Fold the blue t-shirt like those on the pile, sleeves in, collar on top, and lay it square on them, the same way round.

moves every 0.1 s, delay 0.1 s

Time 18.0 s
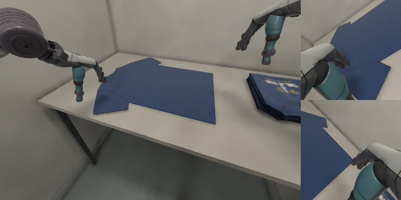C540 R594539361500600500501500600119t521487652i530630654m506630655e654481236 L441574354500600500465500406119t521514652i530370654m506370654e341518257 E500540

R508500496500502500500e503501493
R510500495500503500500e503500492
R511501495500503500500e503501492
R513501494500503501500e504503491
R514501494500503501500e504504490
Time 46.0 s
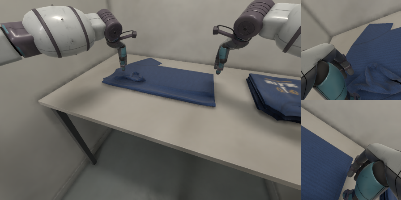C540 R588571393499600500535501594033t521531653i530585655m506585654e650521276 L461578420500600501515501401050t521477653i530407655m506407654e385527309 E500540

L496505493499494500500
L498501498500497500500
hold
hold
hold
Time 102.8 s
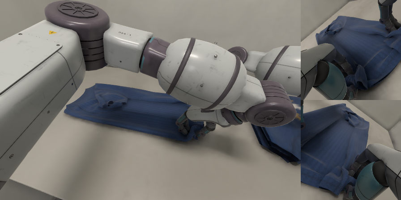C540 R557604371498600501404498526024t523541650i530584653m506588653e651541278 L544603321499600501586502450024t523459650i530417653m506414653e463519325 E500540

R499504501 Lt499510502i500495501m500498501
R498505501t500494501i500503501m500500501 L498503502t499511502i500494501
R498505501t500494501m500499501 Lt499505502
R498504501t500494501 L497504502t500498501i500499501m500499501
R497505501t499498501i500502501 L497504502t501490499i500504500m500501500
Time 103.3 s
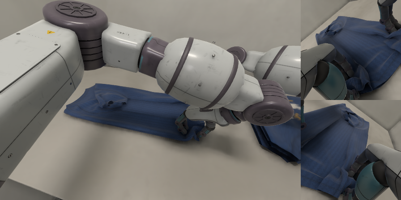C540 R556604371498600501404498526030t522534652i530583653m506586654e651541279 L544603322499600501586502450035t521469653i530414654m506414653e462519326 E500540

R497505501i500503501 L497504502t501482496i500510499m500504500
R497504501t501509498i500498500m500498499 L497504503t502477494i500514497m500507499
R497505502t502519495i500492498m500494498 Lt502482494i500513497m500506499
Rt502524493i500488497m500492498 L498503502t501488496i500510498m500506499
R498504501 L498503501t501490497i500509498m500505499
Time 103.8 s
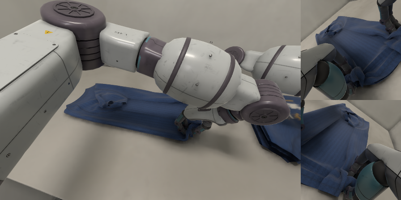C540 R555604372498600500404498526016t523543650i530578652m506582653e650541280 L542603322499600501586502450008t523450649i530424652m506420652e461519326 E500540

Rt501511497i500492498m500496499 L498503502
R498504501t501508498i500492499m500497500 L498503502t501488496i500509497m500505499
R498504501t501509497i500492498m500496499 L498503502i500510497
R498504501t501510497i500491498m500496500 L498503502t500487495
R498505501t501512496i499491497m500496499 L498504502m500504499
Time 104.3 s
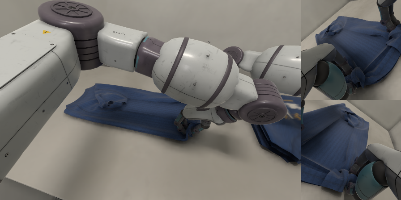C540 R554604372498600501404498526005t523550649i530574652m506576652e649541280 L541603323499600501586502450006t523451650i530426652m506424652e460519326 E500540

R497505501 L497504502i499510497
R497504501t501513496i499490497m500496499 L497503502t500486495
L497503503m501504499
R498505501m500496499 Li500511497
Rt502514495i500489497m500496499 L498504502
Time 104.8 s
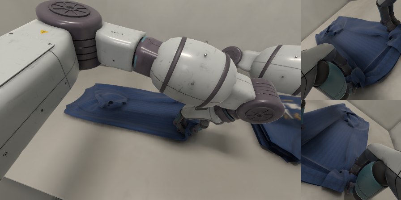C540 R553604372498600500404498526004t522550650i529574652m506574652e649541281 L541603323499600501586502450005t523451650i529426653m506424652e459519326 E500540

R499504501 Lt501485495m500504499
Ri500489497 Lm500505499
Rt502515495i500488497m500496499
Lt501484494i500512496
Rt502516494i500488496m501495498 Lm500505498
Rt502517494i500488495
hold
R500503501 L499501501
R499497501i500487496m500495498 L499495501e500491499
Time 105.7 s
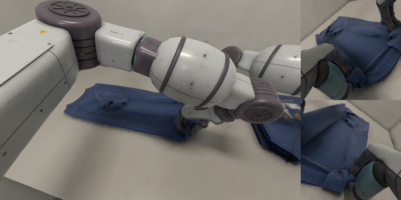C540 R552604372498600501404498526003t522549651i530573653m506573653e649541281 L540603324499600501586502450005t523451651i530427653m506425653e459519326 E500540

R498491501 L499489502e502479495
R498485500e499495501 L498484501e502468492
R498482500t502517494i499486495m500495499e499491501 L498482500t501484494e501463490
R497477501 L497479501e501459488
R496483499 L495482500m500505498e500463487
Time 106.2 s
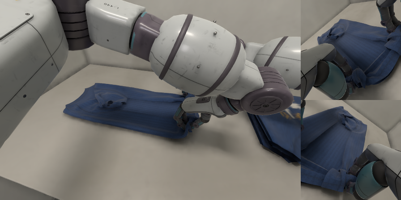C540 R552596372498600501404498526001t522550651i530573654m506571653e649538281 L539596323499600501586502450004t523451651i530426654m506425653e459506322 E500540

R495479502t502518493i499485495m500495498 L495477502e497464487
R493479502 L494478502e493476491
R492475502 L492477503500499500500e489483494
R490476502i500484494 L490478502
R488476504 L489477503
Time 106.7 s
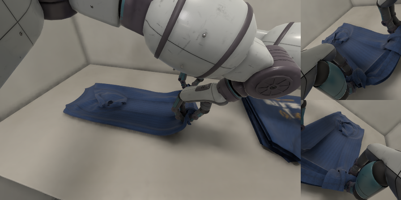C540 R548585373498600500404498526001t522550651i529573654m506570653e647534283 L536585324499600501587501450004t523450651i530426654m506425653e457492317 E500540

R486478505 L487476504
R485477505 L485475505
R484476505 L483475505
R482475505 L481476505500499500500
R479476505e486486513 L480476505e477486492
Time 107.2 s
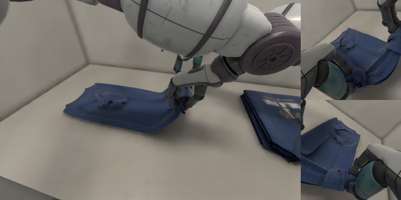C540 R541572375498600500404498526001t522550651i530573654m506570653e642530288 L529572326499600501587501450004t523450651i530426654m506425653e447485314 E500540

R477476506e484484514 L478477505e476486491
R475477506e482485515 L476477505499499500500e474488491
R473479507e481488516 L474477506
R471478508e478487517 L472478508
R470479509e477488517 L469480509500499501500
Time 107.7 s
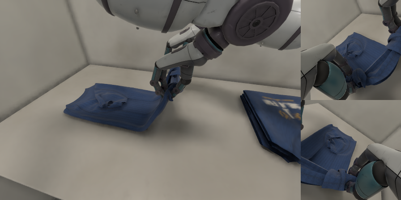C540 R528561379498600500404498526001t522550651i530573654m506570653e634523295 L516560329500600500588501452004t523450651i530426654m506425653e433479310 E500540

R468481509e475489518 L467481510
R467483509e473488518 L465483510
R465484509e472487517 L464484510500499500500e464497487
R464486509 L463486510e464497487
R463486510 L462486510500499500500e465497486
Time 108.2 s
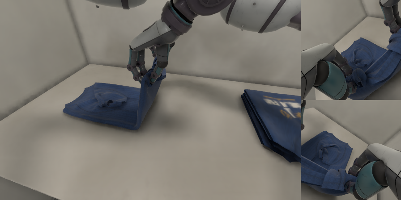C540 R511551383499600500404499526001t522550651i530573654m506570653e621516304 L499550334499600501588501453004t523450651i530426654m506425653e415476304 E500540

R463490509 L462490509e465502486
R461492510500500499500 L462491510500498500500e466504486
R460493510 L461493511e466506486
R459494509 L459496512e465507485
R460497509 L457499511500499501500e465509484
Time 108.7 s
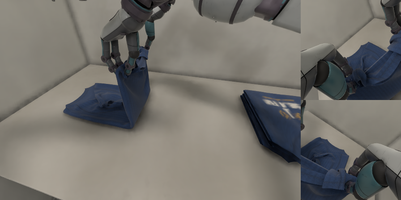C540 R491546388499600499403500526001t522550651i530573654m506570653e603511313 L479546340500600500589500455004t523450651i530426654m506425653e397478297 E500540

R460499510 L458501509e467510484
R461502511 L461503510500499500500e469511485
R461504511 L463504511500499500500e470516487
R462508510 L463506510e471520489
R463511509 L463507508501499500500e472519487
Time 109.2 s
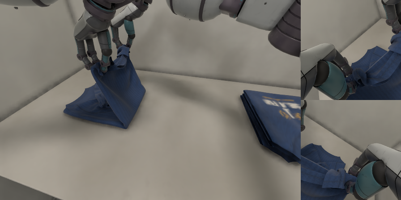C540 R470546394499600499403500526001t522550651i530573654m506570653e584510320 L458546345500600499590500457004t523450651i530426654m506425653e380483289 E500540

R464510510 L463509508501498500500t501484494e473515485
R465513509 L464512507e476515485
R467514510 L467514508e478514486
R468517509 L469515508500499500500e480514488
R470518509 L471517508i499513496e482514489
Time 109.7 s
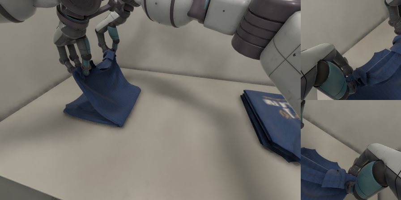C540 R452553399500600499403500526001t522550651i530573654m506570653e566513324 L439552350500600500591500458004t523450651i530426654m506425653e366492282 E500540

R471520507 L472518508e484515489
R473520506 L474520508e485515490
R475519505 L476520507501499501500t501483494i500513495m501506498
R478519505 L478520505
R481522504 L480522504500499500500
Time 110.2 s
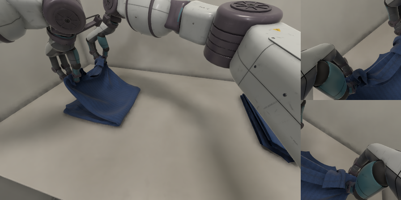C540 R438564402500600499403500526001t522550651i530573654m506570653e550519325 L426563354499600500591500459004t523451651i530426654m506426653e358500277 E500540

R482522505 L482522505t501482493i500514495
R484523504 L484523505
R485522504 L486523504m500507498e493509495
R488522503 L487522503
R490522502 L489521502
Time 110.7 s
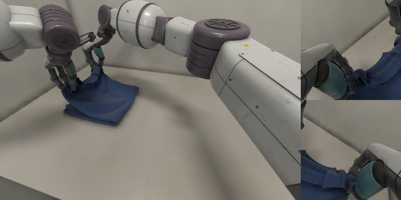C540 R430575405499600499403500526001t522550651i530573654m506570653e540526326 L417574356500600499592500460004t523450651i530427654m506426654e353507274 E500540

R492522502500500499500 L490521502500499500500
R492522502e489509498 L493520502
R493520502e492507498 L494520501
R495519501501500500500 L495520500
R496518500 L497518499e498505499
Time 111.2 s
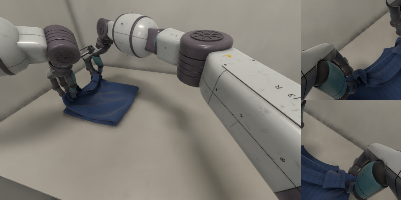C540 R426586406500600499403500526001t522550651i530573654m506570653e534532325 L413585357500600499592500461004t523451651i530427654m506426654e351512273 E500540

R497518500 L498518500e499505501
R498517501 L498517501e499505501
R499514502 L498515501e499505501
R500514500 L499513499e499505501
hold
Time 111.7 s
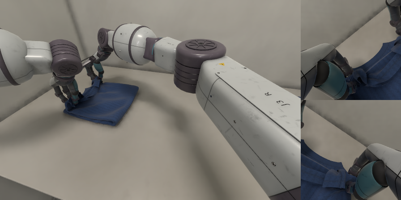C540 R424595406500600500403500526001t522550651i530573654m506570653e532537325 L411594357500600499592500461004t523451651i530427654m506426654e351515274 E500540

hold
R500501499
hold
hold
hold
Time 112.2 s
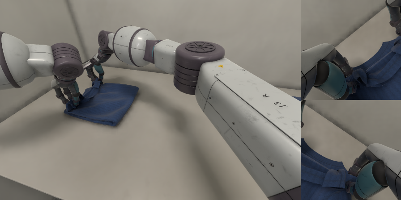C540 R424597406500600500403500526001t522550651i530573654m506570653e532538325 L412595357500600499592500461004t523451651i530427654m506426654e351516274 E500540

R503495499 L502497499
R505491498 L504493499
R505488498 L506490499
R504489498 L507491499
R505494498 L507495499
R507498498499500500500 L508498498
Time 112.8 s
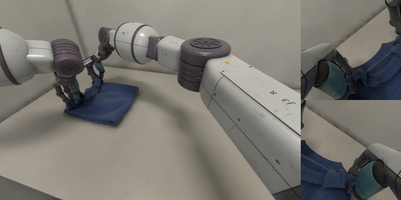C540 R426592405500600500403500526001t522550651i530573654m506570653e535536326 L414592357500600499592500461004t523451651i530427654m506426654e351515275 E500540

R509501498 L509500498500500500500
R509500498 L509501497
R509500498 L509501497
R509499498 L510500498e505495505
R509499498e512496501 L510500498
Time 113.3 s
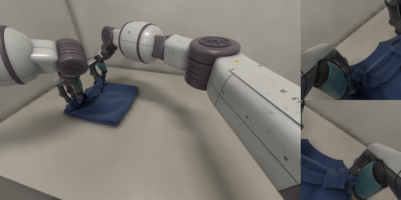C540 R430592404500600499403500526001t522550651i530573654m506570653e541535327 L418592355500600500592500461004t523451651i530427654m506426654e353515277 E500540

R508500497 L510499498
R508498498 L509499498
R508501497 L509501497
R508500498 L509501497
R509500498 L509500497
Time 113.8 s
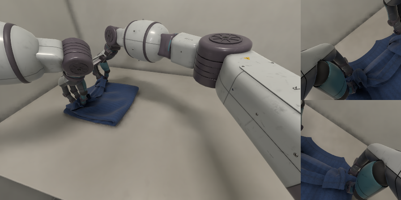C540 R435591403500600500403500526001t522550651i530573654m506570653e547534327 L423591354500600500592500461004t523451651i530427654m506426654e356513280 E500540

R509500498 L509500498
R509501497 L509501498
R507502498 L507502498
R506504499 L505503499
R504505499 L504504499
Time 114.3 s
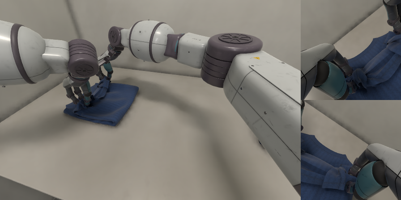C540 R439592402500600500403500526001t522550651i530573654m506570653e552534327 L427592353500600500592500461004t523451651i530427654m506426654e358513283 E500540

R503505499 L503505499
L502503499
hold
hold
hold
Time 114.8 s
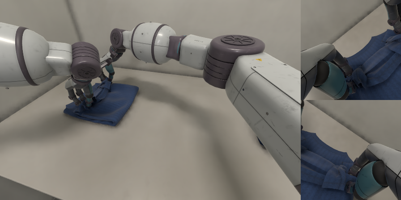C540 R440593401500600499403500526001t522550651i530573654m506570653e554535327 L429593352500600500592500461004t523451651i530427654m506426654e359513284 E500540

R501494500 L497494500
R502488500501500500500e503490500 L495488500e496494493
R501483500e502487499 L495483500e496492492
R499482500 L497482501e497492494
R498480501 L498480502e498492495
R498480501 L498480501500500500500e499492495
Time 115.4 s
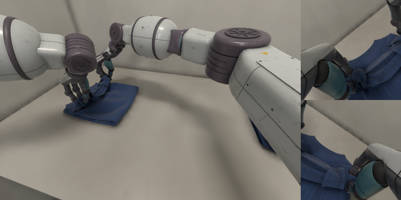C540 R440587401500600500403500526001t522550651i530573654m506570653e554530327 L427587353500600500592500461004t523451651i530427654m506426654e358510281 E500540

R499478500 L499479500e499491495
R500476499 L500477500
R503474500 L502475499
R505474499 L505474499
R507474499 L508474498
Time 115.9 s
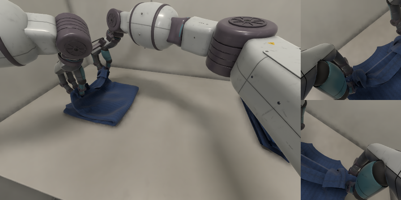C540 R440575401500600500403500526001t522550651i530573654m506570653e553525327 L427576353500600500592500461004t523451651i530427654m506426654e357506279 E500540

R508474498e507484498 L510474498e506486501
R512474497e511483497 L512475496e508484501
R515473496e514485497 L514474496e509484502
R518474495e517487497 L517474495e510486505
R520475494e519487496 L520474496e512485506
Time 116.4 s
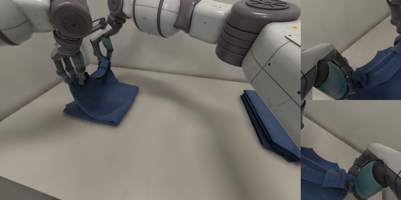C540 R446561400500600501403500526001t522550651i530573654m506570653e558517325 L432562351500600500592500461004t523451651i530427654m506426654e361499279 E500540

R521476494e520487496 L522476495e514484507
R522479493e521489495 L523479494e515485508
R523479493 L524478494e516484508
R526482493 L525481493e517486509
R527484493 L526484493e518486509
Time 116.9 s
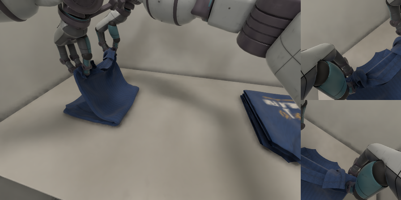C540 R457550397500600501404500526001t522550651i530573654m506570653e569511323 L443550348500600500592500461004t523451651i530427654m506426654e368491283 E500540

R527486494 L527486493
R527489493 L527489492
R527491493 L527491492
R527494493e525497493 L526494493
R527497493e525497492 L526496493
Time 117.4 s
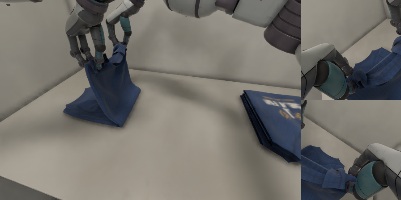C540 R471543393500600501403500526001t522550651i530573654m506570653e583509320 L457543344500600500592500461004t523451651i530427654m506426654e378485288 E500540

R526500493e525500492 L526499493
R525503493e523503493 L526502493
R524503494e523502492 L525502495
R524504494 L523504495
R522504494 L522504494
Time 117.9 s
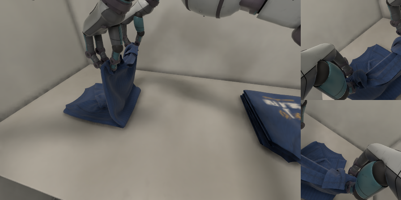C540 R484543389500600501403500526001t522550651i530573654m506570653e596509315 L470543341500600500592500461004t523451651i530427654m506426654e388481294 E500540

R520505495t502519493 L520506494
R519506496 L519506495e516496507
R518505497 L517506495
R516505496m500495498 L516505495
R514504496e512501494 L514505496
